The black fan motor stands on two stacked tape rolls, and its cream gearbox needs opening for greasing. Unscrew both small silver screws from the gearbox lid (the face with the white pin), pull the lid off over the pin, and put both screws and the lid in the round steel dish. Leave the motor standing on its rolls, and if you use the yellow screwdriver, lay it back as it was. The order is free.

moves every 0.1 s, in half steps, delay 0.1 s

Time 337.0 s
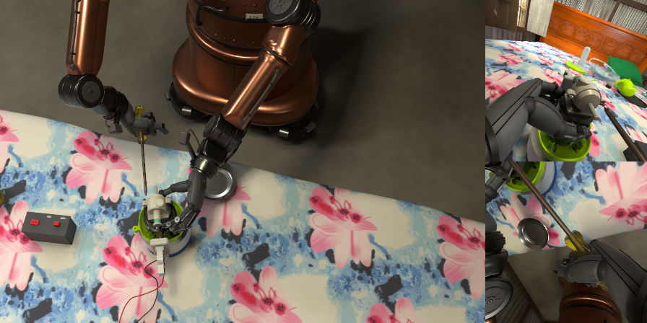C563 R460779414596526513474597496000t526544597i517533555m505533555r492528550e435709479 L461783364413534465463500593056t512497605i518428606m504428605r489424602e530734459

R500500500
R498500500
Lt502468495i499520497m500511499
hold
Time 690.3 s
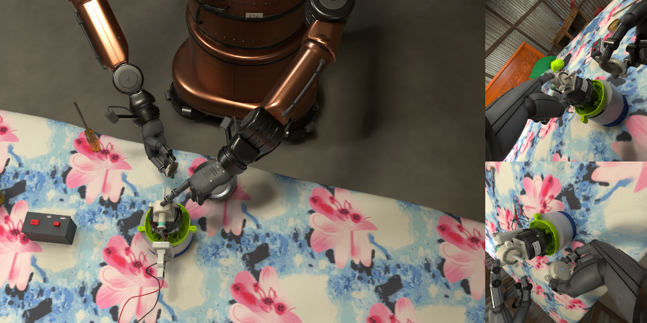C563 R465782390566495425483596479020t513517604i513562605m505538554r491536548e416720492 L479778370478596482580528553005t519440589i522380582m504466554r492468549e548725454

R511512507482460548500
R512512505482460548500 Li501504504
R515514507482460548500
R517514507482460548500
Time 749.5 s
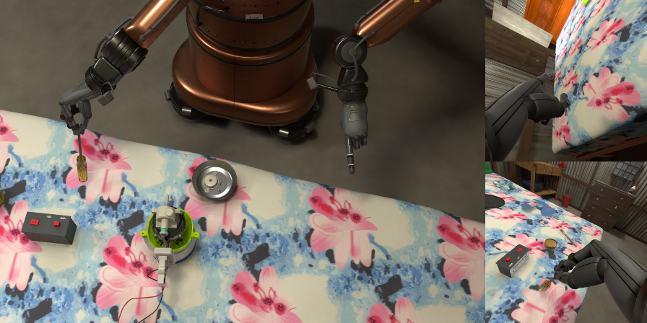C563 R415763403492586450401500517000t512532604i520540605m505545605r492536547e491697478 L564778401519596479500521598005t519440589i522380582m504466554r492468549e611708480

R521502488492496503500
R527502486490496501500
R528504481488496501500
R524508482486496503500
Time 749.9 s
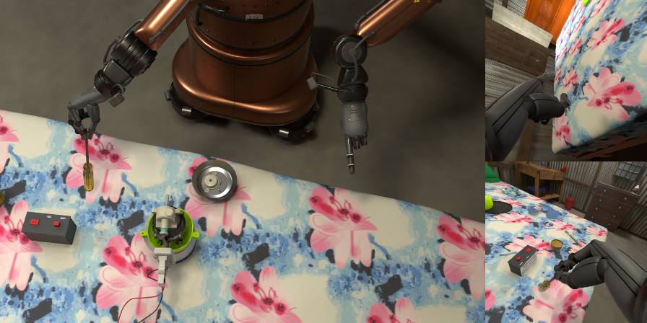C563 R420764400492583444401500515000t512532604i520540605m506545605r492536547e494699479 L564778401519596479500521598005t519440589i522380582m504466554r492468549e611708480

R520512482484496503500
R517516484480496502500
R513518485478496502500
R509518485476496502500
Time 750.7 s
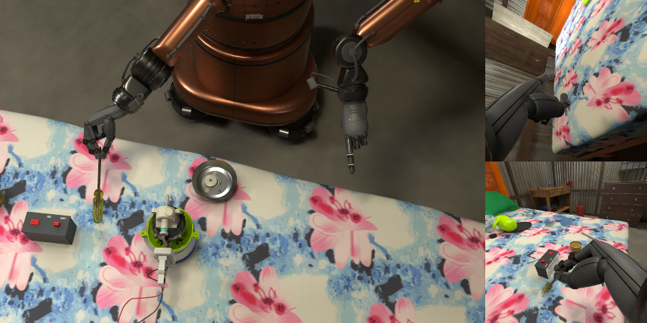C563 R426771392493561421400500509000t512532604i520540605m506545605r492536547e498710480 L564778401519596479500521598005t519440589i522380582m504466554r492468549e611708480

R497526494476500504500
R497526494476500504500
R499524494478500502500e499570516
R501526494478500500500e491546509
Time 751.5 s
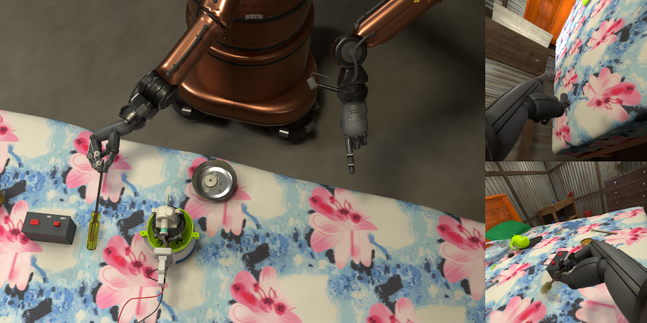C563 R425780389491534406400500509000t513532604i519541605m505545605r492536547e496731483 L564778400519596479500521598005t519440589i522380582m504466554r492468549e611708480

hold
R501510506e498498498
R503522510t501509497m500497499e493494495
R503528512e491494495
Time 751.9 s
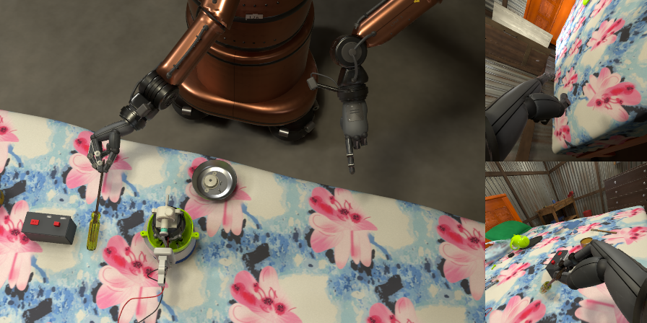C563 R425782390491534406400500509000t513532604i519541605m505545605r492536547e496731483 L564778401519596479500521598005t519440589i522380582m504466554r492468549e611708480

R503528510t501508498e490494495
R503526510r500499501e485494493
R505528508502500500500t500507498e483494491
R502528504e479496492
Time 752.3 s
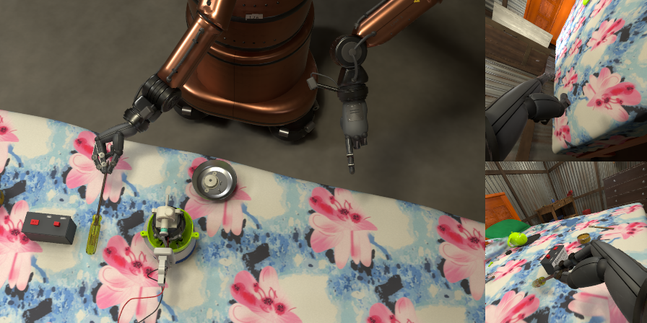C563 R426788392491534406400500509000t513532604i519540605m505546605r492536547e494730482 L564778401519596479500521598005t519440589i522380582m504466554r492468549e611708480

R502530502504500500500i501502500r500500501e475500490
R502530500t501506498i500500499m500497499e471498491
R500530498504500500500e467500491
R500532496506500499500t501507498i500499499m500496498e467502495
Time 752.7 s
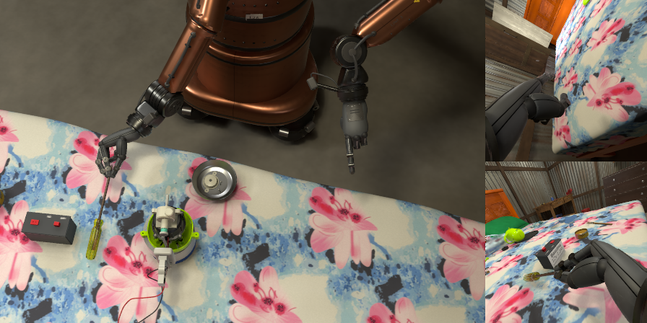C563 R426795392491537407400500510000t513533604i519539604m505546605r492536548e488729480 L564778401519596479500521598005t519440589i522380582m504466554r492468549e611708480

R500530496506498497500t501505499i500501500m500497499r500500501e465504493
R497526494506498497500t500504499r500499501e463504493
R497524490508500499500m500497499r500499502e463506495
R497524490508500499500t500504499i501501500m500496498e466514497
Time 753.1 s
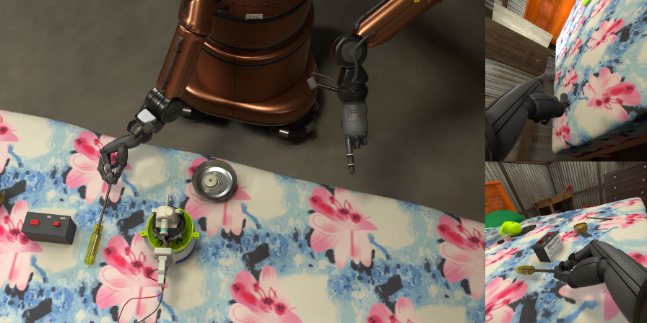C563 R426802391492541409400500509000t513533604i519538604m505546606r492535549e480730478 L564778401519596479500521598005t519440589i522380582m504466554r492468549e611708480

R497522490506500499500
R499522490506500499500
R499522492508498499500
R497518494508498499500
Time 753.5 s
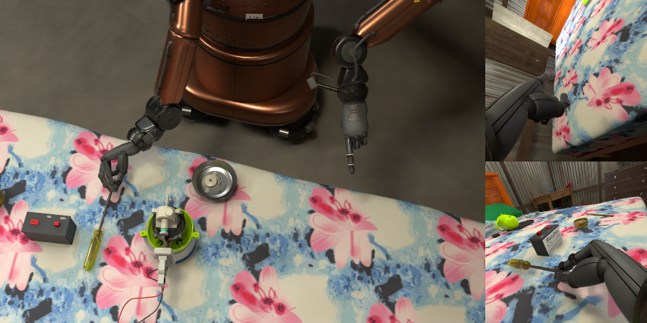C563 R426808389492546412400500509000t512532605i519537604m505545605r492535550e474734478 L564778401519596479500521598005t519440589i522380582m504466554r492468549e611708480

R497516494506500499500
R497514494506500499500
R500514496506500499500
R500508498t502507498
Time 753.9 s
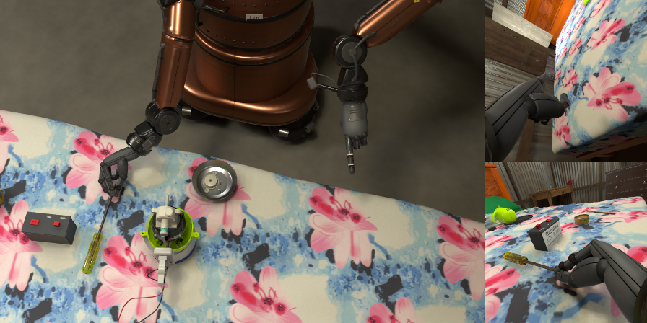C563 R425812388492551414400500509000t511532605i519537604m505545605r492535550e469738479 L564778401519596479500521598005t519440589i522380582m504466554r492468549e611708480

R500502500i500501500m499496498r500500499
Rm499495498
hold
R500500500t502507498
R500506496
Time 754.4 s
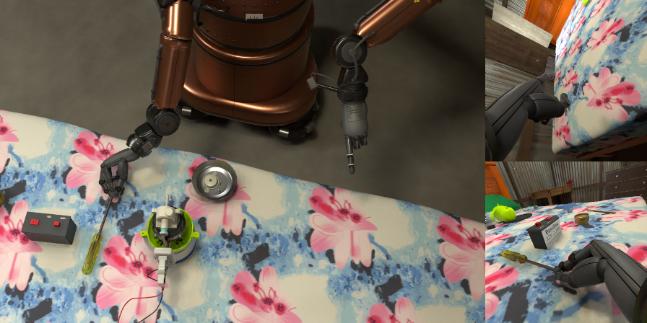C563 R425812388492552415400500509000t511532605i519537604m505545605r492535550e467739480 L564778401519596479500521598005t519440589i522380582m504466554r492468549e611708480

R497510492
R495506494
hold
hold
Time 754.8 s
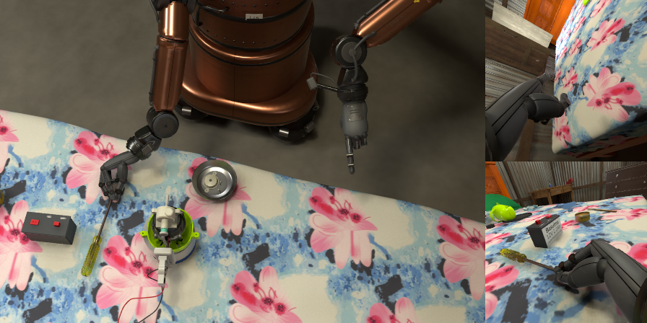C563 R425814387492552415400500509000t511532605i519537604m505545605r492535550e464744482 L564778401519596479500521598005t519440589i522380582m504466554r492468549e611708480

Rt502508498
Rt501506498m500497498
Rt501502499m500499499
Rt500499500m500501500
Rt500497500i500503501m500503500
Rt500495500i501507502m500505500
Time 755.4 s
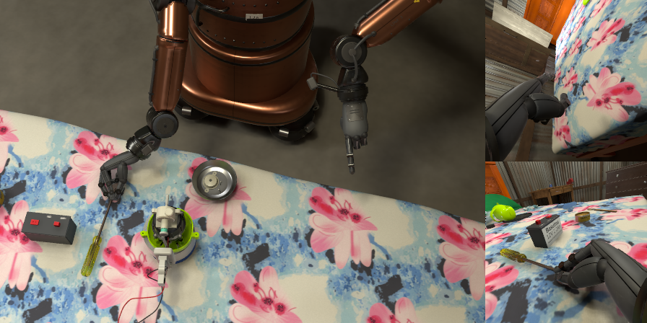C563 R425814387492552415400500509000t511531605i519537604m505545605r492535550e464744482 L564778401519596479500521598005t519440589i522380582m504466554r492468549e611708480

Rt501489500i502518503m500514500r500499503
Rt502492500i501519502r500499504
Rm500507500r500499504
Ri500508499r500500503
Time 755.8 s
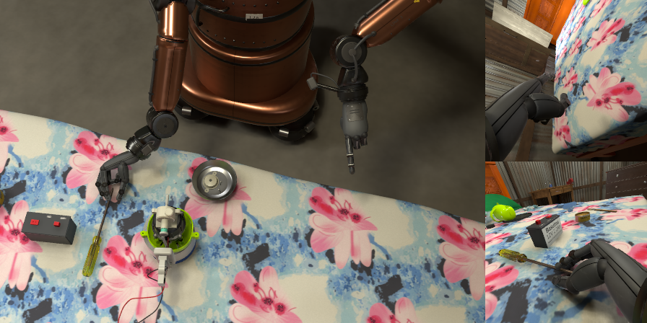C563 R425814387492552415400500509018t511523605i520549606m505557605r492534552e464744482 L564778401519596479500521598005t519440589i522380582m504466554r492468549e611708480

Rm501499500r500500502
hold
Rr500500501
hold
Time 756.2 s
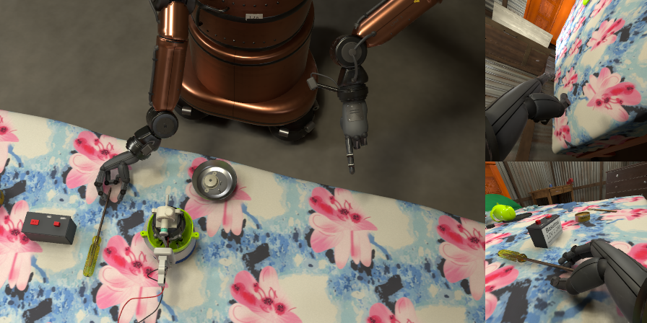C563 R425814387492552415400500509024t512521605i520557605m506558605r492534555e464744482 L564778401519596479500521598005t519440589i522380582m504466554r492468549e611708480

hold
R502500502
R505500514
R508500525500498500500
R509498529502494500500
R506498528506492499500
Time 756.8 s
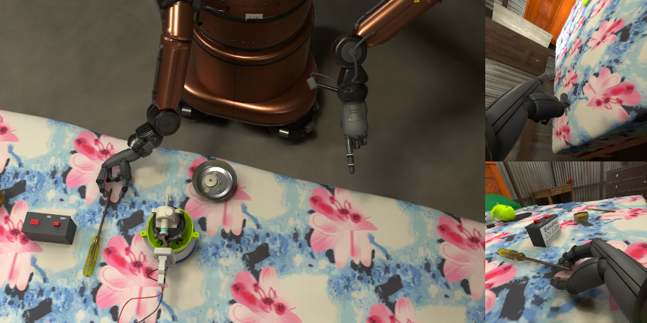C563 R426814389493552415400500508024t512521605i520557605m506558605r492534555e469739480 L564778401519596479500521598005t519440589i522380582m504466554r492468549e611708480

R504498524508486499500e525466490
R502498522512480501500e513464489
R502496520514476501500e501462488
R501498516512478499500
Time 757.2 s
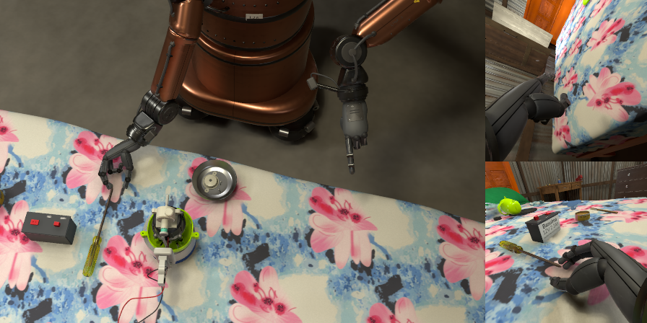C563 R427814395502557418400499497024t512521605i520557605m506558605r492534555e475732478 L564778401519596479500521598005t519440589i522380582m504466554r492468549e611708480

R503500510508486499500
R500500504
hold
hold
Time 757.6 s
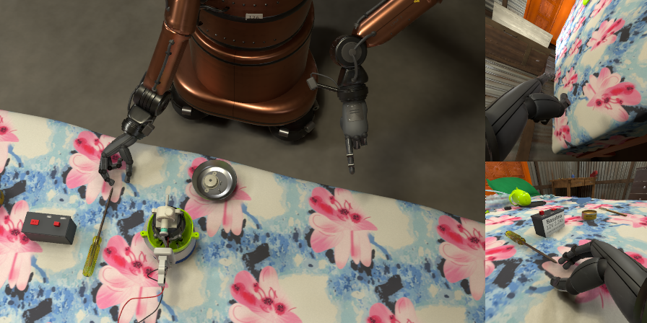C563 R428814397511562422401500486024t512521605i520557605m506558605r492534555e474727476 L564778401519596479500521598005t519440589i522380582m504466554r492468549e611708480

R501490506505490510500
R503482512512480519500
R503480512514476523500
R503482512514476523500
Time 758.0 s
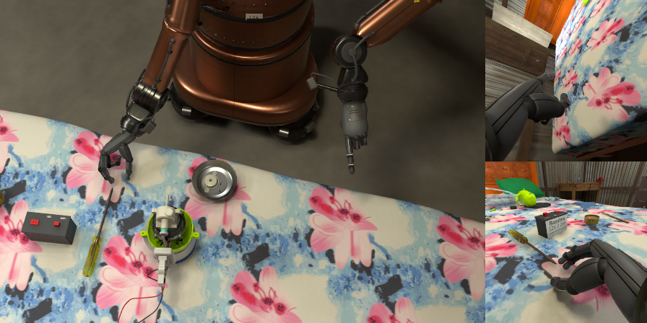C563 R428812399512566426402494479024t512521605i520557605m506558605r492534555e475725476 L564778401519596479500521598005t519440589i522380582m504466554r492468549e611708480

R501486510514476523500
R501490510516478525500
R499496508516478525500
R499498508514476523500e514506503
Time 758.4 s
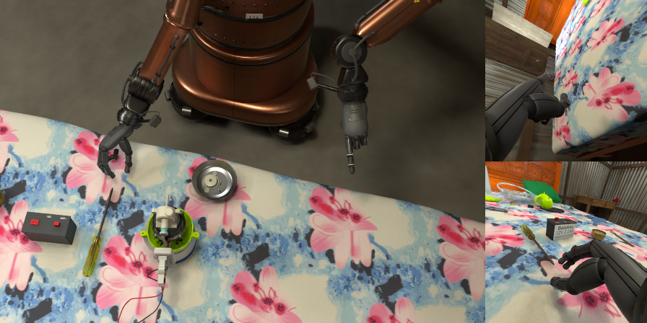C563 R428809401511576436410480461024t512521605i520557605m506558605r492534555e478721475 L564778401519596479500521598005t519440589i522380582m504466554r492468549e611708480

R497498508514476523500e512504503
R499498508514476523500
R501498508514476523500
R499500508514476525500
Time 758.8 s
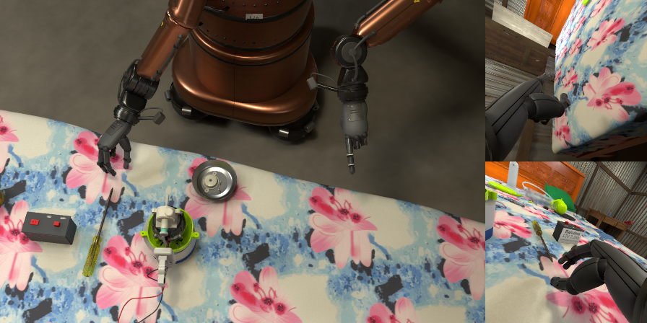C563 R428809403507584447424470442024t512521605i520557605m506558605r492534555e480721476 L564778401519596479500521598005t519440589i522380582m504466554r492468549e611708480

R499500506514478525500
R499500508514478523500
R499498508516476523500
R499498508516476523500
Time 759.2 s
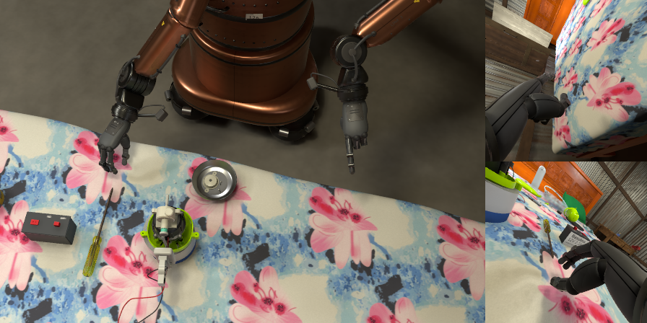C563 R427809405500590457442465427024t512521605i520557605m506558605r492534555e482722476 L564778401519596479500521598005t519440589i522380582m504466554r492468549e611708480

R501498508514478523500e500492498
R501500508514478523500
R499500506514476523500
R499500508514476523500e498496498
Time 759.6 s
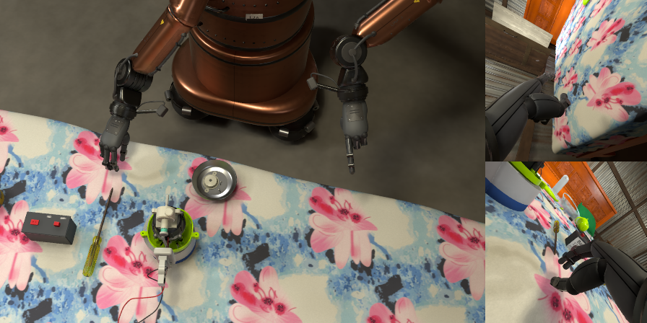C563 R427809407490594467462465414024t512521605i520557605m506558605r492534555e482721476 L564778401519596479500521598005t519440589i522380582m504466554r492468549e611708480

R499500508514476523500e500490500
R501500508514478521500e502494500
R501500506509486513500
hold
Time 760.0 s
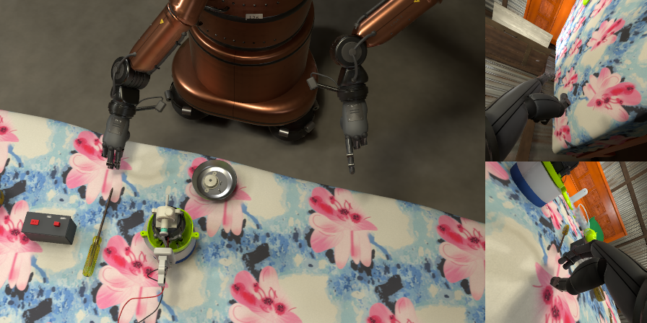C563 R426810409479594474484470406024t512521605i520557605m506558605r492534555e482720476 L564778401519596479500521598005t519440589i522380582m504466554r492468549e611708480

hold
hold
Rt514499500i498513500m498512500r500498494
Rt517499500i498519501m498516502
Rt516499499i498519500m498519502
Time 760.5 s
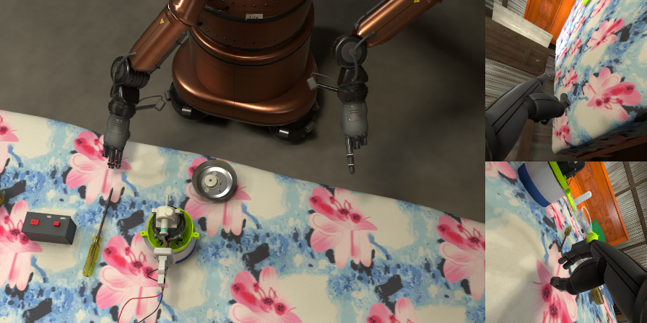C563 R426810409477594475487472405026t515521605i520560606m505560606r492533554e482720476 L564778401519596479500521598005t519440589i522380582m504466554r492468549e611708480

Rt514500498i499512500m499519501
Rt513500497i500509499m499516498
Rt513500497i500507499m500512498
Rt512501497i500507499m500506498
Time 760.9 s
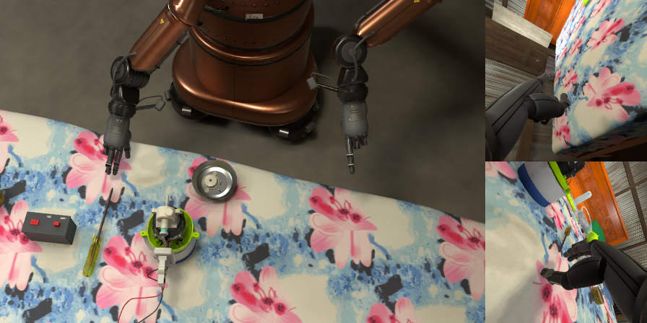C563 R426810409477594475487472405049t535520603i518580606m503584607r492532550e482720476 L564778401519596479500521598005t519440589i522380582m504466554r492468549e611708480

Rt512501496i500506499
Rt511502495i500505498
Rt511502495i500505499
Rt510502495i500503499
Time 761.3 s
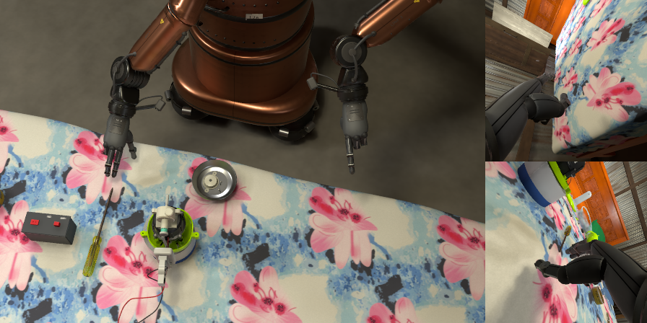C563 R426810409477594475487472405055t550521599i518589604m503590605r492532550e482720476 L564778401519596479500521598005t519440589i522380582m504466554r492468549e611708480

Rt510502494
Rt501493500
Rt508501495
Rt509503493
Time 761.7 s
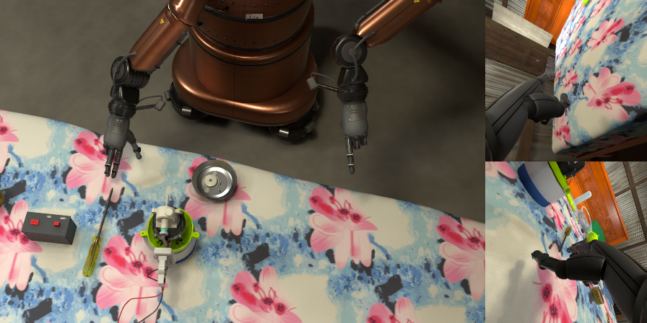C563 R426810409477594475487472405056t561522593i518592603m503590605r492532550e482720476 L564778401519596479500521598005t519440589i522380582m504466554r492468549e611708480

hold
Rt508505493
Rt507504493
Rt508503493
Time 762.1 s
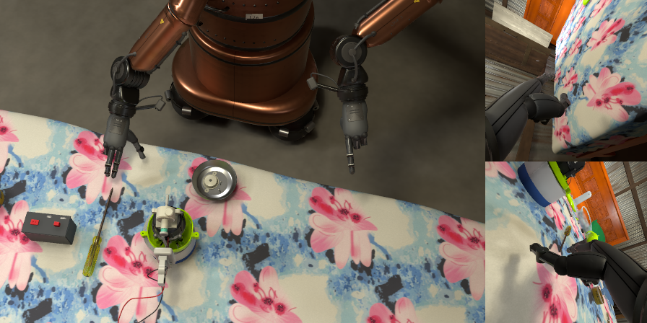C563 R426810409477594475487472405053t571525586i518592603m503590605r492532550e482720476 L564778401519596479500521598005t519440589i522380582m504466554r492468549e611708480

Rt507503492
Rt507504492
Rt506504491
Rt506504491
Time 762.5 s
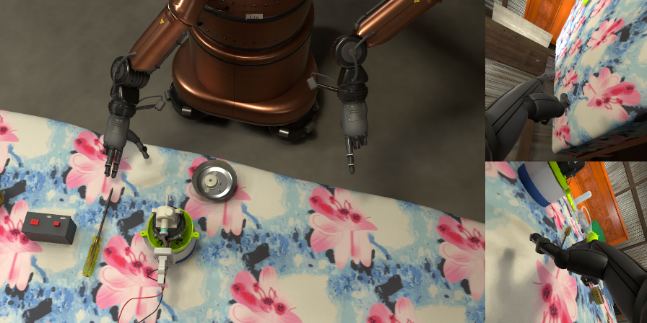C563 R426810409477594475487472405049t580529576i518592603m503590605r492532550e482720476 L564778401519596479500521598005t519440589i522380582m504466554r492468549e611708480

Rt505504491
Rt505504491
R500502500t505505490
R500518498500500502500t504504491e488508499
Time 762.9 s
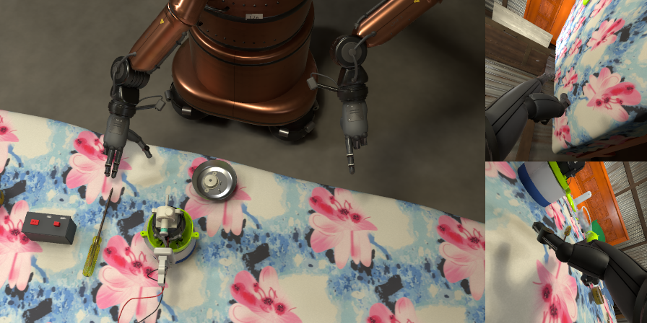C563 R426810409477594475487472405043t587534565i518592603m503590605r492532550e482720476 L564778401519596479500521598005t519440589i522380582m504466554r492468549e611708480

R500532496e480518500
R499534492e476518500
R499528490e476514500
R499518488e480512500
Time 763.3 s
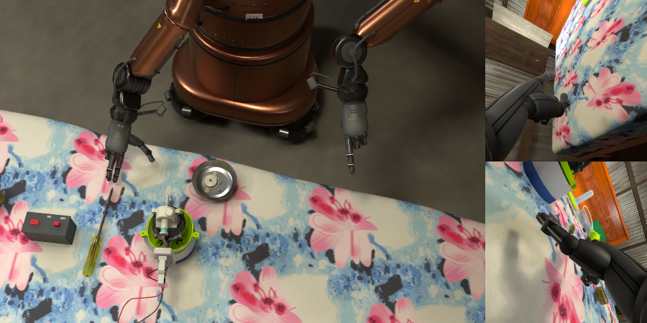C563 R426815408476594475487472405039t591538557i518592603m503590605r492532550e479723476 L564778401519596479500521598005t519440589i522380582m504466554r492468549e611708480

R499508486e488510501
R499504486e490508501
R497502486e490506501
R497500484498500502500e490506501
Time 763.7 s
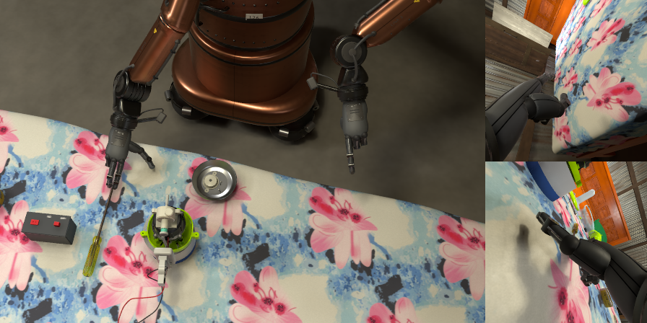C563 R426818405477594475487472405039t591539556i518592603m503590605r492532550e475725476 L564778401519596479500521598005t519440589i522380582m504466554r492468549e611708480

R498498480e488508499
R500500478498500500500e488510501
R500500476496500500500
R498500476
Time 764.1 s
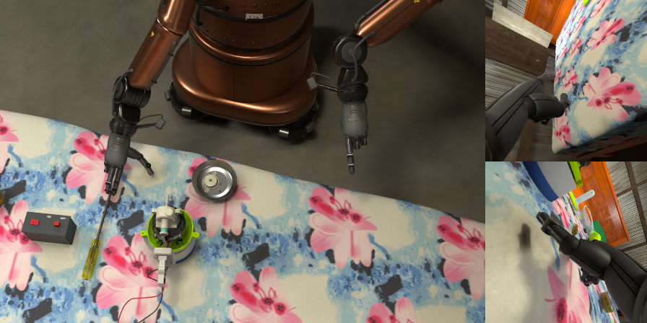C563 R426818401476594474487471405039t591539556i518592603m503590605r492532550e473727476 L564778401519596479500521598005t519440589i522380582m504466554r492468549e611708480

R498500476498500500500
R500500474496500500500
R500500474496500500500
R500500476496498500500
